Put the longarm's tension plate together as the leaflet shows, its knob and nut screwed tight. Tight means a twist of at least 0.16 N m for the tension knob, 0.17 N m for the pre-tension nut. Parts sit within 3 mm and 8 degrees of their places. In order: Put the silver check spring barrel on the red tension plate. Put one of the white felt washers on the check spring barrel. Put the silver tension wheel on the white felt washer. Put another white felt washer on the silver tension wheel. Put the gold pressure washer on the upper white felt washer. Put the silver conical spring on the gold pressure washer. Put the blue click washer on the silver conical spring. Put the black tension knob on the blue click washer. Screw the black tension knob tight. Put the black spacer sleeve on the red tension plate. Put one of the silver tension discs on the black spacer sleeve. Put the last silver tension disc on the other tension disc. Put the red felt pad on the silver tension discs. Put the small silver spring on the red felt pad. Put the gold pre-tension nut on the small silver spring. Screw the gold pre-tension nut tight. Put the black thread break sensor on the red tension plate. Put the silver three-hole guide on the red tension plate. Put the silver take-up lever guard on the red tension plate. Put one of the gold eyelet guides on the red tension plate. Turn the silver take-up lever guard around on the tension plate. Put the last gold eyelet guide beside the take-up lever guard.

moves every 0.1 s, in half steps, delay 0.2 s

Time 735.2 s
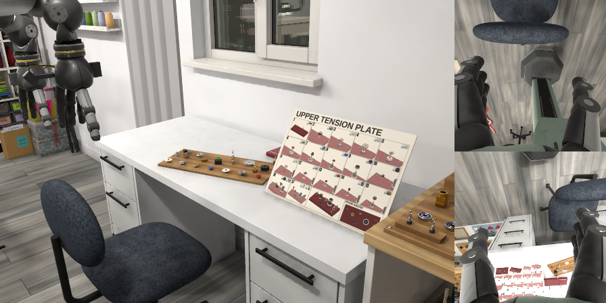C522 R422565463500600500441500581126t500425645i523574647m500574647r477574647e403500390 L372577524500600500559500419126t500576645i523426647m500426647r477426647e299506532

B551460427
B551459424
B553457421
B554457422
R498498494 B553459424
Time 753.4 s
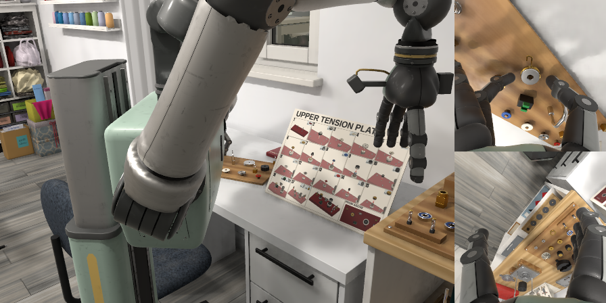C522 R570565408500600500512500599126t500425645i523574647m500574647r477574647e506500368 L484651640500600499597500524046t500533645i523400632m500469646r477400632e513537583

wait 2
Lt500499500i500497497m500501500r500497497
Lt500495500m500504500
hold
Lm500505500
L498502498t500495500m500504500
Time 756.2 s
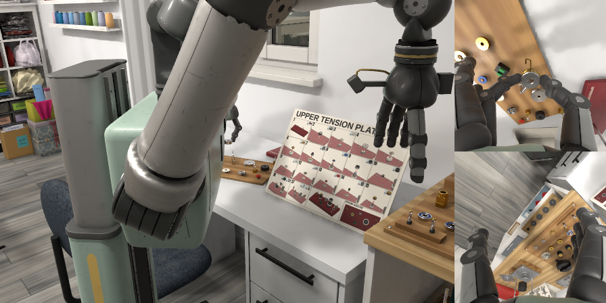C522 R570565408500600500512500599126t500425645i523574647m500574647r477574647e506499368 L498635638500600500584500554024t500522645i523418643m500480646r477417643e517524573

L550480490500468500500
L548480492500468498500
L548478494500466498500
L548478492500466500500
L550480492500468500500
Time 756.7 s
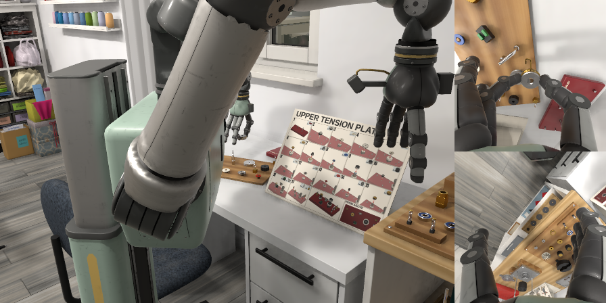C522 R570565408500600500512500599126t500425645i523574647m500574647r477574647e506499368 L512631636500600500563500578024t500522645i523421645m500480646r477422645e518519567

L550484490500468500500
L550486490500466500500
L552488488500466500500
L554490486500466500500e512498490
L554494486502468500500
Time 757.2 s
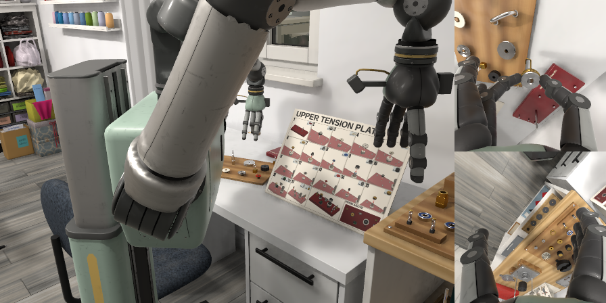C522 R570565408500600500512500599126t500425645i523574647m500574647r477574647e506499368 L526626634500600499535501594024t500522645i523421645m500480646r477422645e518515564

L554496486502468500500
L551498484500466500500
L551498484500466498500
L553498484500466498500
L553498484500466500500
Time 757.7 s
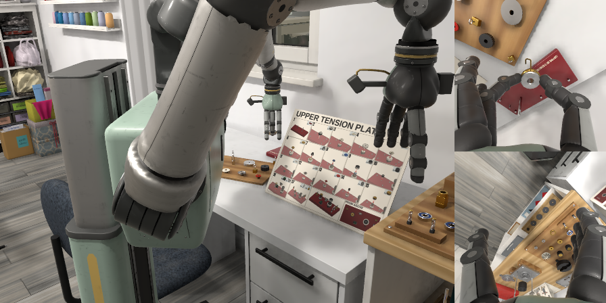C522 R570565408500600500512500599126t500425645i523574647m500574647r477574647e506499368 L541625630500600500503500600024t500522645i523421645m500480646r477422645e520514561

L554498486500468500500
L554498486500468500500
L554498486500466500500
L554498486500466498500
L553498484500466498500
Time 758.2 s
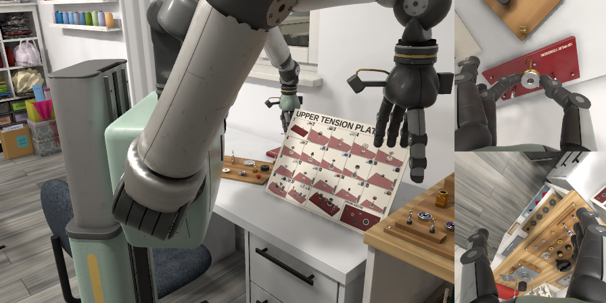C522 R570565408500600500512500599126t500425645i523574647m500574647r477574647e506499368 L556626627500600500472500596024t500522645i523421645m500480646r477422645e522515562

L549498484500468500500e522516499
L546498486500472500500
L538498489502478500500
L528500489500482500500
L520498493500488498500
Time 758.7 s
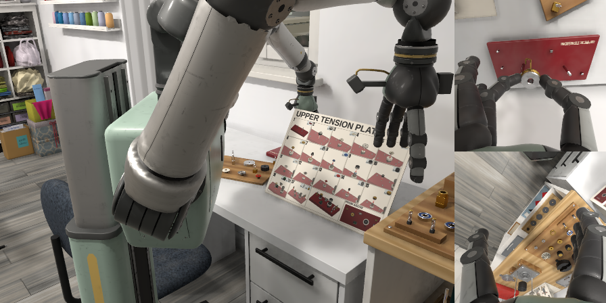C522 R570565408500600500512500599126t500425645i523574647m500574647r477574647e506499368 L571626623500600500444500583024t500522645i523421645m500480646r477422645e525518562

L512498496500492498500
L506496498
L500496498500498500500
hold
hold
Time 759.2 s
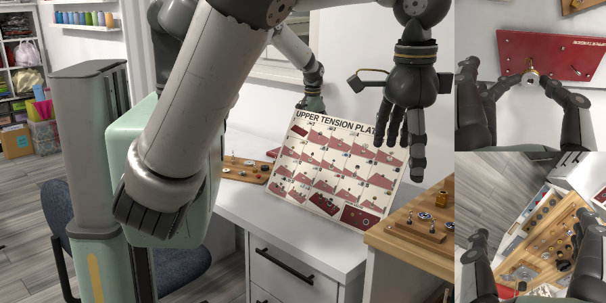C522 R570565408500600500512500599126t500425645i523574647m500574647r477574647e506499368 L576626622500600500436501577024t500522645i523421645m500480646r477422645e527520562

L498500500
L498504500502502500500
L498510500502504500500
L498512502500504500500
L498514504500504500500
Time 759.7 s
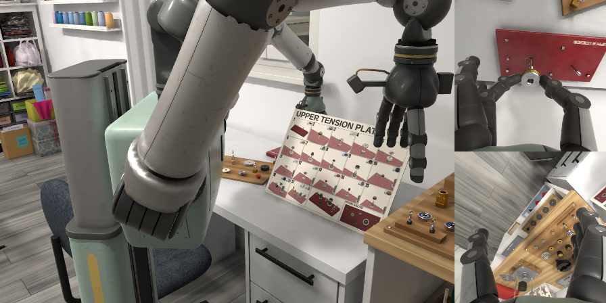C522 R570565408500600500512500599126t500425645i523574647m500574647r477574647e506499368 L576627622500600500436500576024t500522645i523421645m500480646r477422645e527520563

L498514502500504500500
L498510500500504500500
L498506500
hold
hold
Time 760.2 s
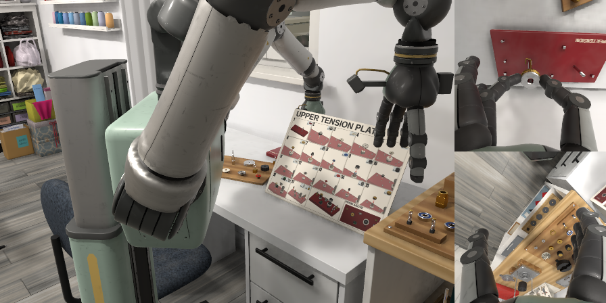C522 R570565408500600500512500599126t500425645i523574647m500574647r477574647e506499368 L576631623500600500439500579024t500522645i523421645m500480646r477422645e528523564

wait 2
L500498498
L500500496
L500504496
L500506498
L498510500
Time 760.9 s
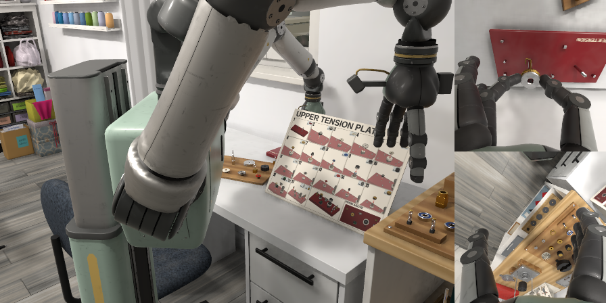C522 R570565408500600500512500599126t500425645i523574647m500574647r477574647e506499368 L576632623500600500439500579024t500522645i523421645m500480646r477422645e529524564

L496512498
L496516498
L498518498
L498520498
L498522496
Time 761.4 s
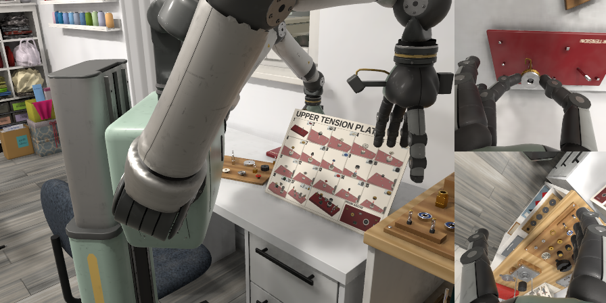C522 R570565408500600500512500599126t500425645i523574647m500574647r477574647e506499368 L576636623500600500439500579024t500522645i523421645m500480646r477422645e529525565

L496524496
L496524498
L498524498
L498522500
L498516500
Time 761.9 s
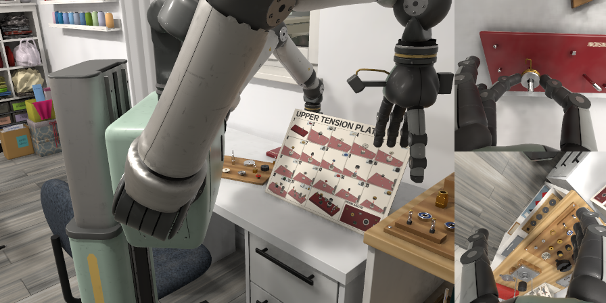C522 R570565408500600500512500599126t500425645i523574647m500574647r477574647e506499368 L576643623500600500439500579024t500522645i523421645m500481646r477422645e531529567

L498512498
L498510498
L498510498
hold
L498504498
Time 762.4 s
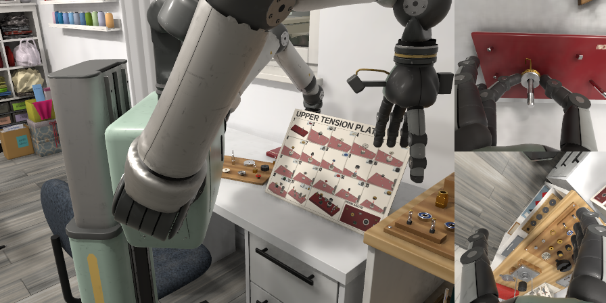C522 R570565408500600500512500599126t500425645i523574647m500574647r477574647e506499368 L576648623500600500439500579024t500522645i523421645m500480646r477422645e532532568

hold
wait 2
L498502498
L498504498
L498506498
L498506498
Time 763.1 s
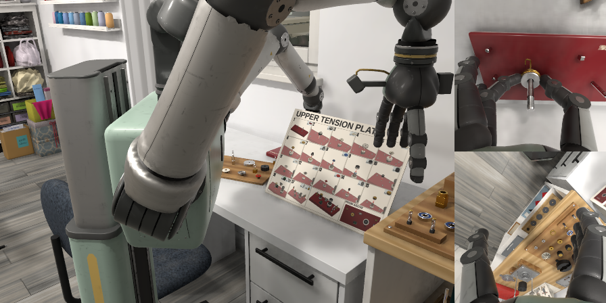C522 R570565408500600500512500599126t500425645i523574647m500574647r477574647e506499368 L576649623500600500439500579024t500522645i523421645m500481646r477422645e532533569

hold
hold
L498506498
L498508498
L498508498
hold
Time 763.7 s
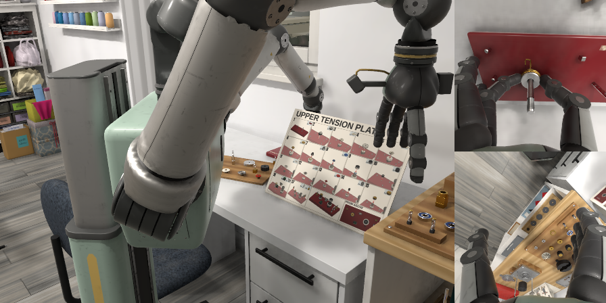C522 R570565408500600500512500599126t500425645i523574647m500574647r477574647e506499368 L577650623500600500439500579024t500522645i523421645m500481646r477422645e532533569

L498506498
hold
hold
hold
L498508498
L498510498
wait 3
L498508498
L498504498
L498500498
L498498498
L498496498
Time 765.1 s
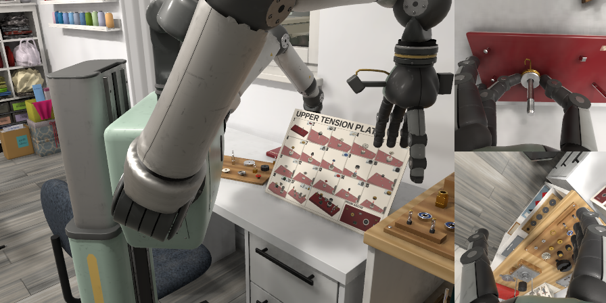C522 R570565408500600500512500599126t500425645i523574647m500574647r477574647e506499368 L577650623500600500439500579024t500522644i523421645m500480646r477422645e533534569

hold
L498496498
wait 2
Lt500494498m500510497
Lt500499500m500501500
Lt500501500m500499500
hold
Lt500501500
Lt500501500m500499500
Lt500505500i500498499m500495500r500498499
Lt500510500i500488493m500490500r500488494
Lt500508500i500486492m500492500r500483491
